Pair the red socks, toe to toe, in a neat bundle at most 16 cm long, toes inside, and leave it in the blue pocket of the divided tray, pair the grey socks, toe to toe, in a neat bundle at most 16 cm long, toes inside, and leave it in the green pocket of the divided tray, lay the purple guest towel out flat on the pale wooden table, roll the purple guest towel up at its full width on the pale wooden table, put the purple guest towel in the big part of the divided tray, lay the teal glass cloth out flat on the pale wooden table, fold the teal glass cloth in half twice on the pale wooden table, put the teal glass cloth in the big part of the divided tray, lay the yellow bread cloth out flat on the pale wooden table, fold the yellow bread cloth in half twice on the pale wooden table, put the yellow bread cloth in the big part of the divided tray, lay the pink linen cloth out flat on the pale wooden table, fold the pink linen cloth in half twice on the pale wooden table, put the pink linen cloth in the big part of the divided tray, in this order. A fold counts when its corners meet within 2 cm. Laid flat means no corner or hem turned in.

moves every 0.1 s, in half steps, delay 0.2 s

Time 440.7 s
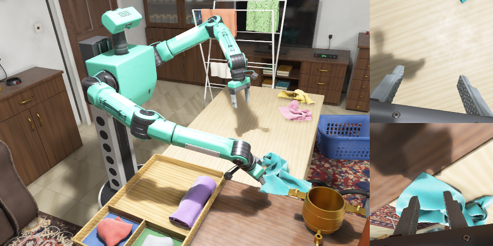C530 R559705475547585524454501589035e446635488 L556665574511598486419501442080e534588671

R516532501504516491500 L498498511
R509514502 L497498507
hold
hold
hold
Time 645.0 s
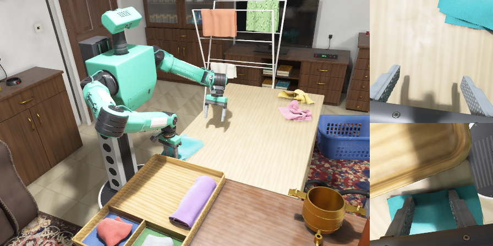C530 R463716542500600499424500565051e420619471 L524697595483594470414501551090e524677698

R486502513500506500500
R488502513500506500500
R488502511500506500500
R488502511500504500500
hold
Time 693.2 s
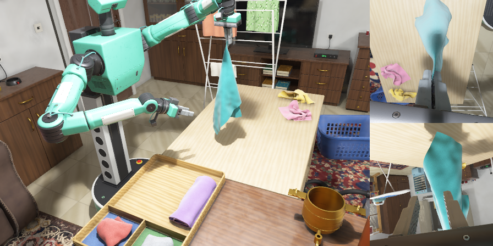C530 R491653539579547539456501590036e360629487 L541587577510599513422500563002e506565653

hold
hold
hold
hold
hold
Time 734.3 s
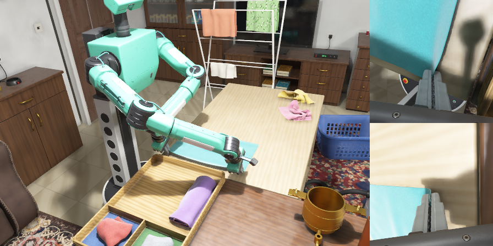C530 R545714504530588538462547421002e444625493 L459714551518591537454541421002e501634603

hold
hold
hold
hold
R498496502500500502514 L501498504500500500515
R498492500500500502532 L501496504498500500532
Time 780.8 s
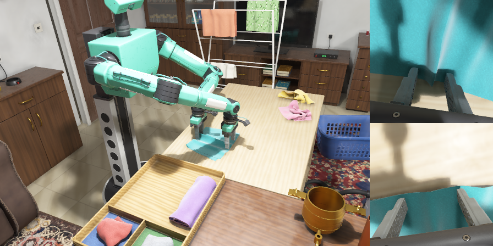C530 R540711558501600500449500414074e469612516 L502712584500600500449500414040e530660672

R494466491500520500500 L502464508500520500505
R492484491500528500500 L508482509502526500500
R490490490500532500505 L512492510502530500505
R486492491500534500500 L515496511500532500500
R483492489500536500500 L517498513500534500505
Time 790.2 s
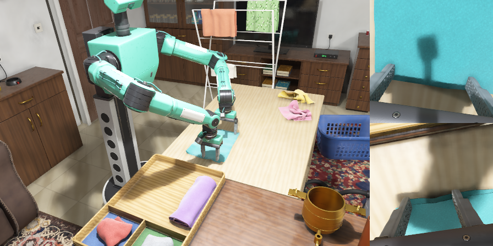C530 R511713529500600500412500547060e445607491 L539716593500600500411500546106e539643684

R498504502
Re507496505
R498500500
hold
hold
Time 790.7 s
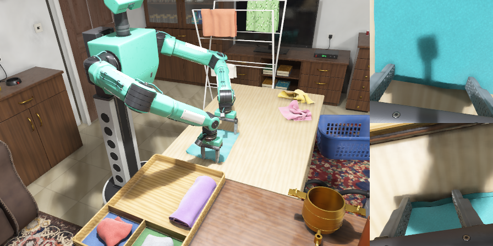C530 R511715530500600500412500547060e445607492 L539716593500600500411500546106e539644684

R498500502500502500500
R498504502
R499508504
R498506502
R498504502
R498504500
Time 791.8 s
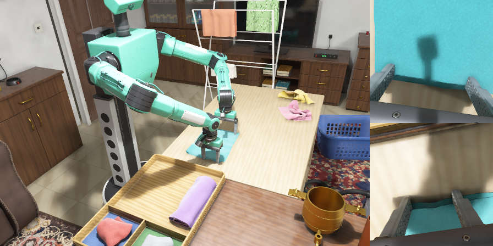C530 R512716530500600500412500548060e446608492 L539716593500600500411500546106e539644684

R509502496
R507502496
R507502496
R507502496
R507502496
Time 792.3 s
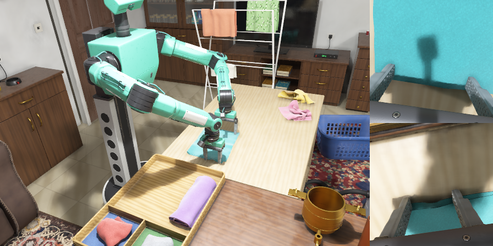C530 R514716529500600500412500548060e447609493 L539716593500600500411500546106e539644684

R507502496
hold
hold
hold
R498488502 L498490502
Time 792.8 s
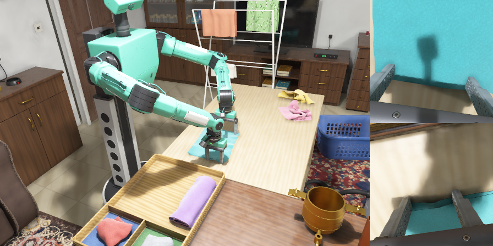C530 R516716528500600500412500548060e448609494 L539716593500600500411500546106e539644684

R498472502498500500505 L498472502500500500490
R497448503498498500500 L498450502500498500490
R495432503500496500500 L498434500500496500495
R497426505500494500500 L497428495500496500500
R501426506500494500503 L496430489500494500488
R506428509500494500500 L495432485500494500500
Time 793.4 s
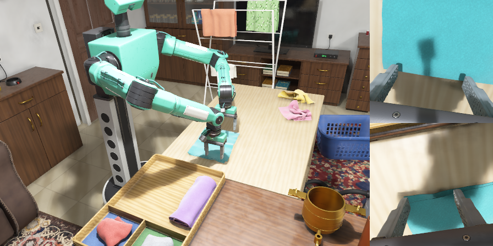C530 R516706529500600499411500546065e445601492 L539706593500600500411500545092e541639685

R511432512500494500500e501464506 L495436485500494500496
R511442512500494500500 L491444488e508474482
R510456508500496500500 L490458492500496500500
R505476503500498500500 L493476495
R500492502500498500505
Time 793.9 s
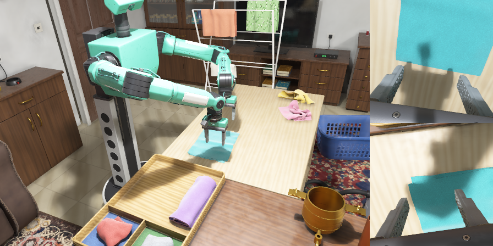C530 R518689531500600499409501541068e444593492 L538690589500600499409500541080e543632682

L500498500
R498500502500500500497
R498498500
R498498500
hold
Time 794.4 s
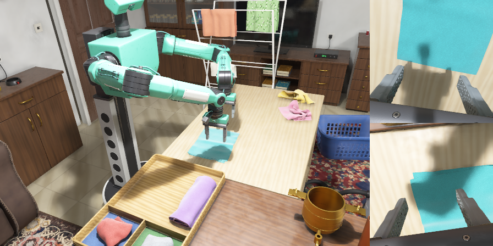C530 R519687531500600499408500540070e444592492 L537688589500600500408500540080e543632681

hold
R504500501500492500500 L489498504500492500503
R510500500500484500500 L479496507500484500496
R517500504500474500500 L469494507500474500500
R522500508500466500500 L460494506502468500497
R524500509500462500500 L457496507502464500500
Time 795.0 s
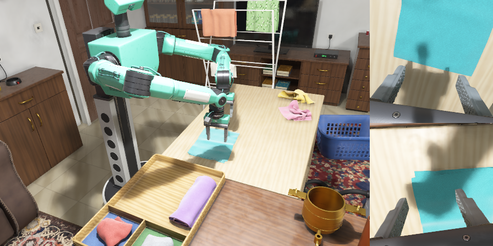C530 R521688531500600499405500530070e446594493 L534688589500600499405500530076e543633682

R527500511500462500500 L456498505500462500497
R525500513500462500500 L460498504500462500500
R524500515500462500500 L462498502500462500500
R524500517500462500500 L461498498500462500500
R525500519500464500500 L460500496500462500500
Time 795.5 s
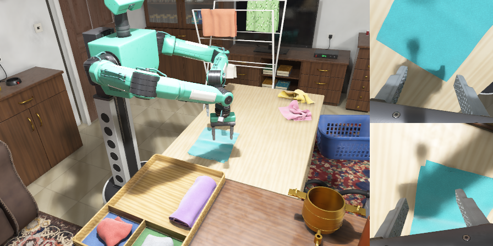C530 R528688534500600500400500496070e451597497 L523687591500600500400500497070e542636681

R523502520500464500500e525508523 L458500495500464500500
R521502522500462498500 L458502493500464500500
R521500524500462498500 L459504488500462500500
R518500529500462500500 L462506486500462500500e493514475
R518500527500462500500 L466504485500462500500
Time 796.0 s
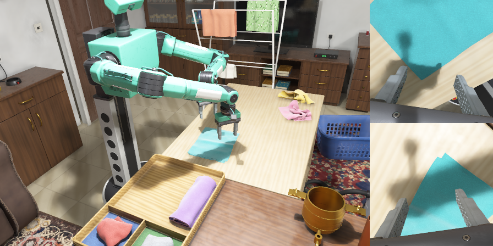C530 R535689539500600500407500463070e457599502 L513688589500600500407500464070e540641677

R516504527500462500500 L468502486500462500500
R514504528500462500500 L470504486500462500500
R513504532500462500500 L474504483500462500500
R511504532500464498500 L476504483500464500500
R507504531500464498500 L476504483500464500500
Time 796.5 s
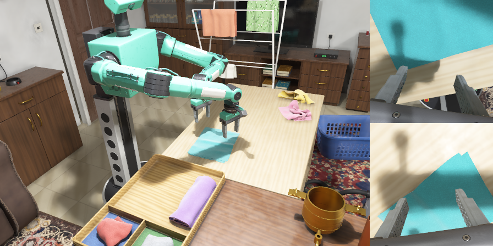C530 R539690546500600500425500434070e462602507 L506690584500600500425501434070e538645670

R505506532500462500500 L477506480500462500500
R505506534500464500500 L481506479498462500500
R504506530500470500500 L484506483498470500500
R501502522500478500500 L489504488500478500500
R499500513500488500500
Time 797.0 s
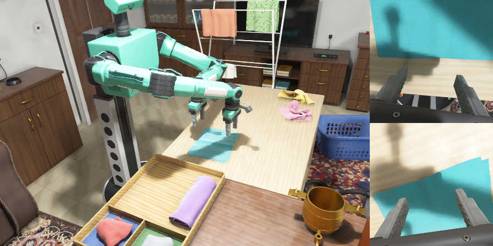C530 R542692554500600500450500414070e466604512 L500691579500600500450500414070e534650664

hold
L498498500
hold
L496500499500500500506
L493510485500498500500
L487520468500496500511e492506471
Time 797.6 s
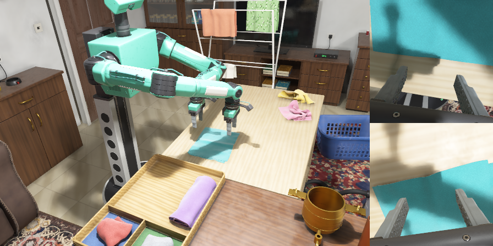C530 R542692556500600500454500411070e466604513 L500692579500600500454500411071e534651663

R498498500 L484534452500496498500
L482544443500494498511
L480550447498494500500
L481550457498494500500
L487550468
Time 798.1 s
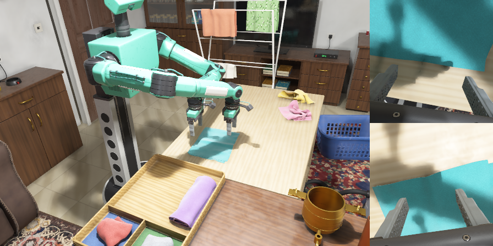C530 R542692556500600500454500411070e466604513 L497700568500600501457501410098e529654653

L491550475500496498500
L495548485
L496540493498500500505
L498524498498500500500
L498512502
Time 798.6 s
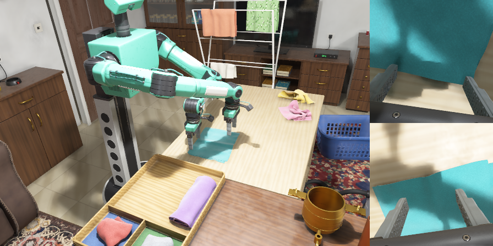C530 R542692556500600500454500411070e466604513 L494713561501600500460501408098e524660648

L498504500500500500497
L498500500
hold
hold
hold
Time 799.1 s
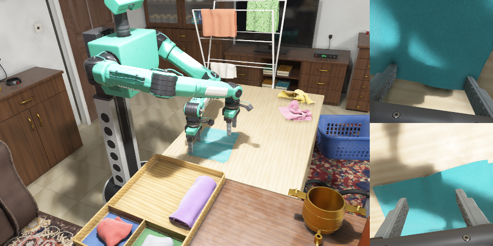C530 R542692556500600500454500411070e466604513 L494716561500600500460500408100e523661649

hold
L498500502
hold
L498502500
L498504500
L498504500
L498504502
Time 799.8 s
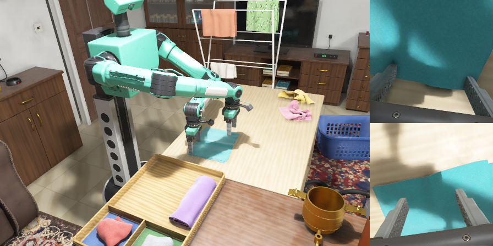C530 R542692556500600500454500411070e466604513 L494716561500600500460500408100e523661649

hold
hold
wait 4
L497502503
L495502503500502500500
L493502504500504500500
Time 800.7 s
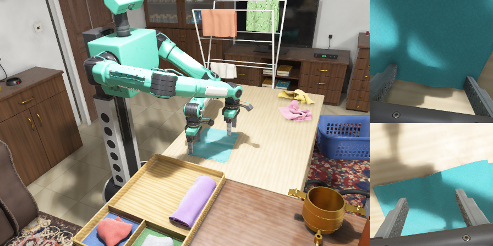C530 R542692556500600500454500411070e466605513 L494716561500600499460500408100e523661649

L491502504502504500500
L491502506502504500500
L491504506500504500500
L491504506500504500500
L491502506502506500500
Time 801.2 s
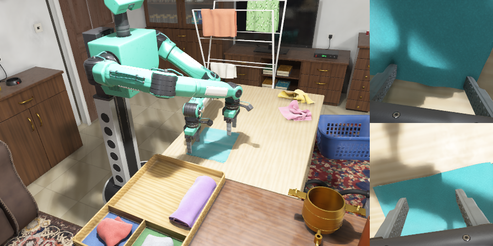C530 R542692556500600500454500411070e466604513 L493716561500600499457499410100e523661649

L491502504
hold
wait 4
L497504503
L493504506500502500500
L491502506500504500500
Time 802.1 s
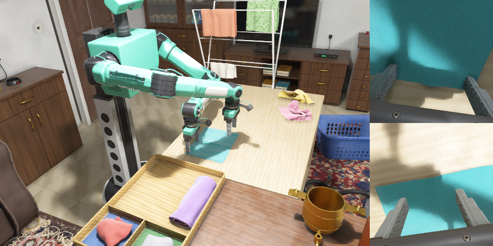C530 R542692556500600500454500411070e466604513 L491716562500600499455500411100e523661649

L491502506502506500500
L491504504
L491504504500504500500
L491502506500504500500
L491502506502504502500
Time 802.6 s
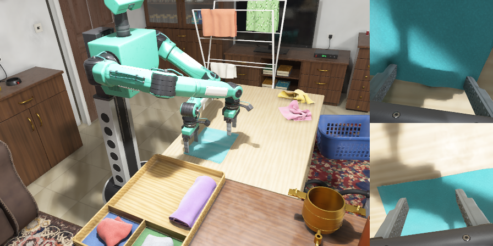C530 R542692556500600500454500411070e466604513 L490716562501600499452499412100e523662649

L493504506502504502500
hold
hold
hold
R494508499500504500500 L497488503
R487520499502506498500 L497474507502500500490
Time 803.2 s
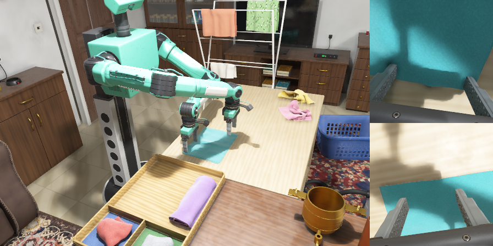C530 R542692556500600500454500411070e466604513 L489716563500600499450499413100e523662649

R483534496502506498500 L507464521502500500490
R479540496500506500500 L517462541502502500484
R481542496 L527468560
R483540497500504500500e500518500 L531476567500502500495
R485534499 L526486556
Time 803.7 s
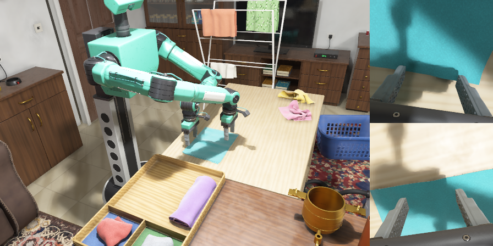C530 R538701555500600500450500413070e465609511 L492709570500600500449501414075e527659655

R490522500 L517490539e516488537
R492510500 L506494519
hold
hold
hold
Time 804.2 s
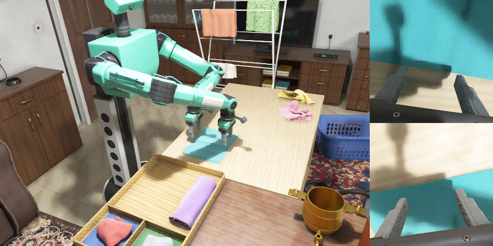C530 R536706554500600500449501414070e464610510 L496707579500600500449500414070e531657664

R498516502 L500516500
R498532502 L500534500500502500500
R498538502498500500500 L498540500
R498528500 L500532500
R498522500 L500522502
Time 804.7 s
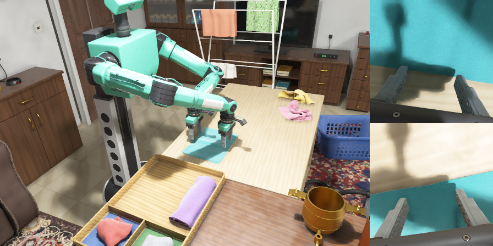C530 R536712555500600500449500414070e465614511 L496712579500600501448500414070e530659665

R497516503 L500516502
R498510502 L498508502
hold
hold
hold
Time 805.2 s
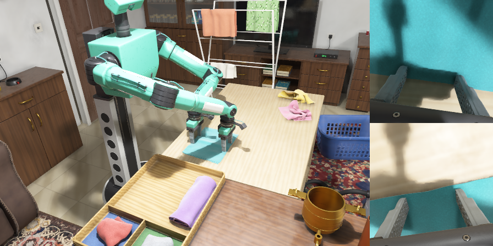C530 R536716555500600500449500414070e466616513 L497716579500600500448500415070e529661665

hold
R498498500 L500500500
R496502499 L502504498
R496504499 L499506496
R496506499 L498506498
R498508500
hold
L500506500500500500490
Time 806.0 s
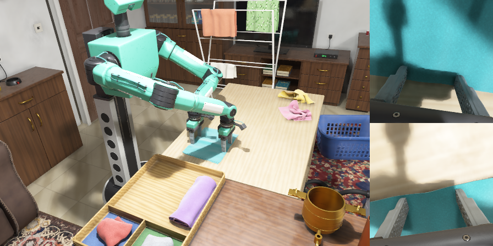C530 R536716555501600500449500414070e466617512 L497717578500600500448500414070e529661665

R498506498 L500506500500500500490
hold
L498504502500500500503
L498504502500500500496
hold
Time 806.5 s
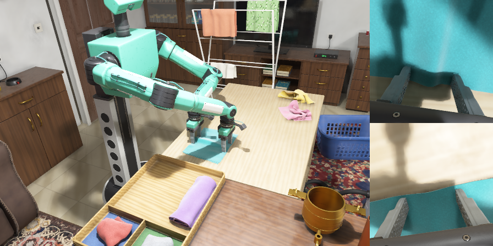C530 R536716555501600500449500414070e466617512 L497717578500600500448500414062e529661665

R496504501 L498506500
hold
L498504502500500502492
R498506498
L498504502502500500503
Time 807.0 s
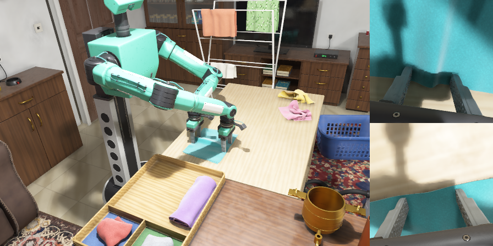C530 R536716555501600500449500414070e466617512 L497717578501600500448500414049e529661665

L498506500
R496506499500500500493 L498506500500500500493
L498506500500500500490
L498504502
R498506500 L498504502500500500504
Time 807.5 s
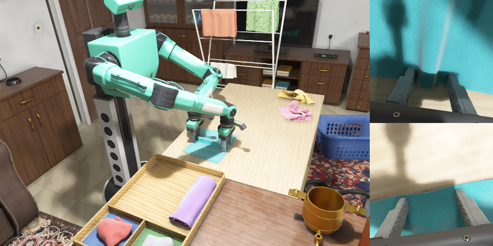C530 R536716554501600500449500414064e465617512 L497717578500600500448500414042e528661665

L498506502
R498504500
R498504500500500500494 L498506502502500502490
R498506500 L498504502502500502490
hold
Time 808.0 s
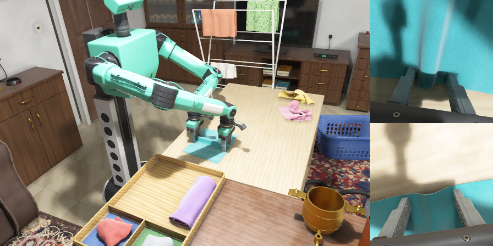C530 R536716554501600500449500414063e465617512 L497717578501600499448500414046e528661665

L498506502500500500504
hold
hold
R498506500500500500494 L498506502500500500494
hold
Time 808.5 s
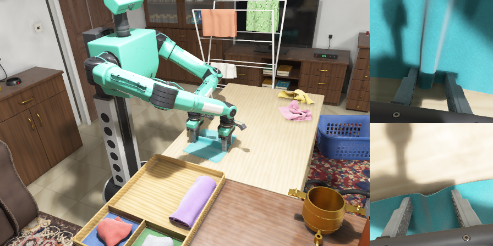C530 R536716554501600500449500414058e465617512 L497717578500600500448500414040e528661665

hold
hold
R496504501500500500494 L498504502502500500497
hold
R498506498 L498506500
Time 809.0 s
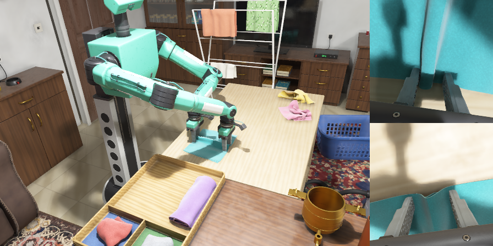C530 R536716555501600500449501414046e465617512 L497717578501600500448500414031e528661665

hold
hold
hold
R496506501498500500490 L500506502500500502495
R496506501498500500490 L501504504
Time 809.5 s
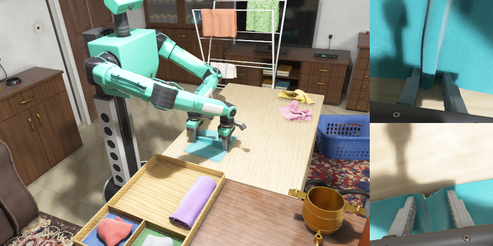C530 R536716554501600500449501414046e465617512 L497717578501600500448500414031e528661665

R498506500500500502490 L501504504500500500490
R498504498500500502495 L498504502500500500497
L498506502500500500504
hold
R496506501500500500490 L498504502502500500495
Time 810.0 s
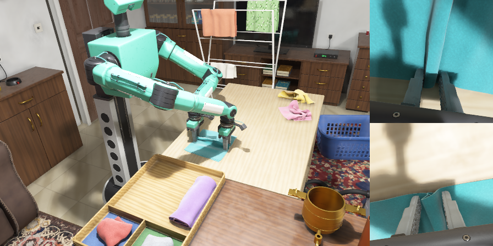C530 R536716554500600500449500414032e465617512 L497717578500600499448500414024e529661665

R496506501500500500490
R496506501498500500504
hold
R498504500500500500492 L498506502500500500496
R498504500500500500490
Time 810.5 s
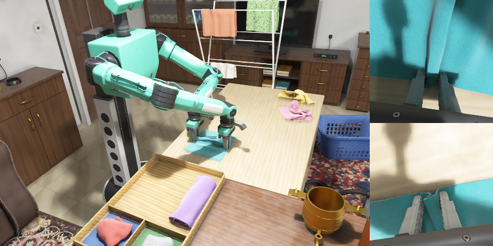C530 R536716554500600500449500414026e466617512 L497717578500600500448500414019e528661665

L498504502
R496506499500500500504
R498506498500500500495 L498504502500500500494
hold
R498504500 L498506500500502502494
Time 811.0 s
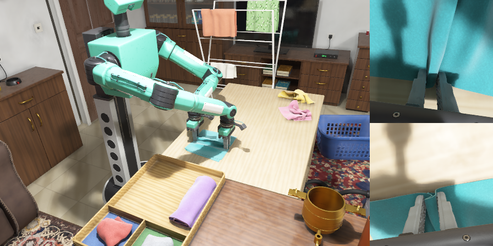C530 R536716554501600500449500414016e465617512 L497717578501600500448500414011e528661665

L498506500500502502494
R496506501500500500493 L498504500500500500503
hold
R500498500 L498498500
hold
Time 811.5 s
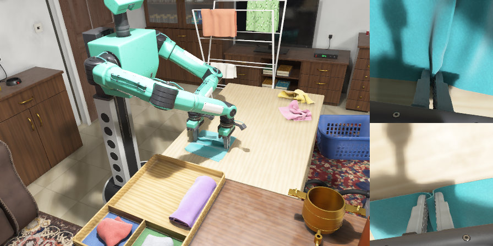C530 R536716555501600500449501414012e465617512 L497717578501600500448500414006e529661665

R498500500 L500500500
hold
hold
L498500500500500500495
hold
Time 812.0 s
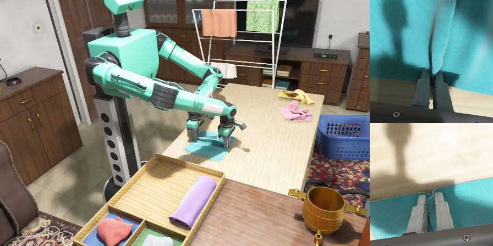C530 R536716555501600500449500414012e465617512 L497716578500600500448500414006e529661665

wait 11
R498502500
R498504500
R498504500
R498504500500500502514
R498504500500500502506
hold
hold
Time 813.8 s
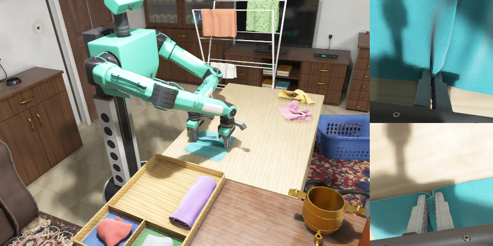C530 R536716554500600500449500414026e465617512 L497717578501600500448500414004e529661665

hold
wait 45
R498502500500500500506
hold
hold
hold
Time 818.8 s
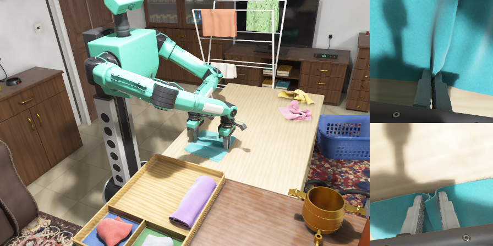C530 R536716554500600500449500414024e465617512 L497716578500600500448500414004e529661665

R498500502
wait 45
R498500500500500498507
hold
hold
hold
R498500500500500500507
